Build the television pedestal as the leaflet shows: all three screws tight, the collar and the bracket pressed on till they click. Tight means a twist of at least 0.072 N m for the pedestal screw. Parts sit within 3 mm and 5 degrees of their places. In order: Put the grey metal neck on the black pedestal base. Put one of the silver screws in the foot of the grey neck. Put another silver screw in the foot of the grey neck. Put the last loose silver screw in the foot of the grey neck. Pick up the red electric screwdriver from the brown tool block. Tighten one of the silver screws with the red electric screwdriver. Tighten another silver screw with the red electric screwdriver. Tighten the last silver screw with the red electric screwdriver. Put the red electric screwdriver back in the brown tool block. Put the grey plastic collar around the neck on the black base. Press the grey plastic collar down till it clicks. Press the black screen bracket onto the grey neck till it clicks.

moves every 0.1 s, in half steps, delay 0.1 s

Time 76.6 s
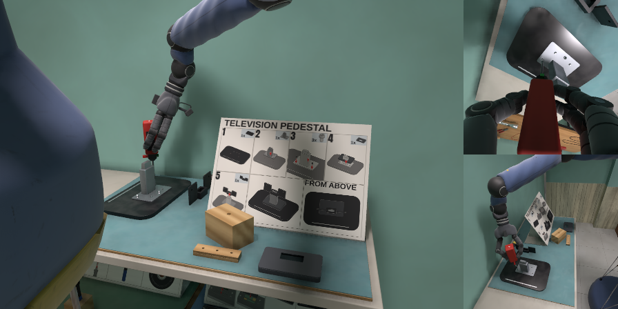C518 R434575521457590490521499402036t500471676i515529677m485529677e519468433

hold
R499506494
hold
hold
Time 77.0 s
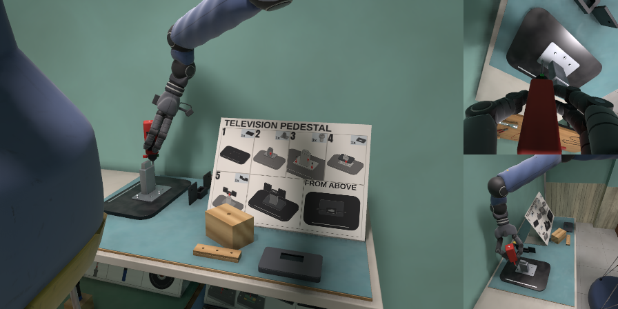C518 R435575521457590490521499402036t500471676i515529677m485529677e519468433

hold
hold
hold
hold
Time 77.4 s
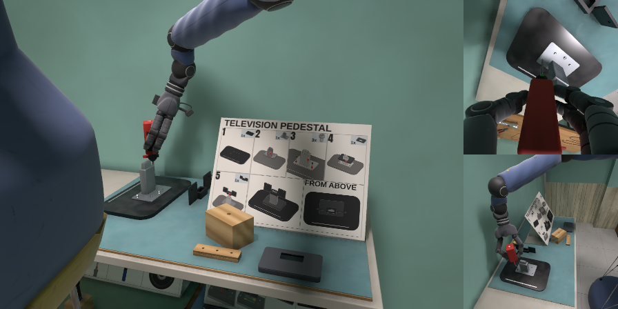C518 R435575521457590490521499402036t500471676i515529677m485529677e519468433

hold
R497506496
hold
hold
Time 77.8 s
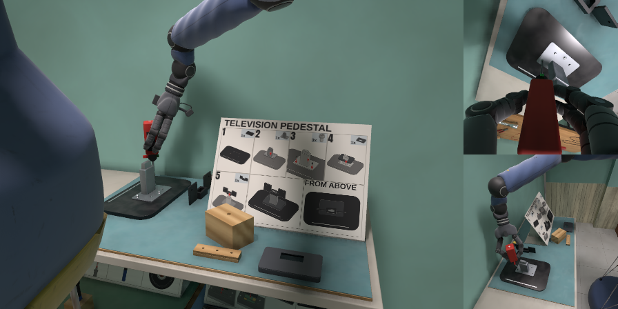C518 R435576521457590490521499402036t500471676i515529677m485529677e519468433

hold
R495506497
hold
hold
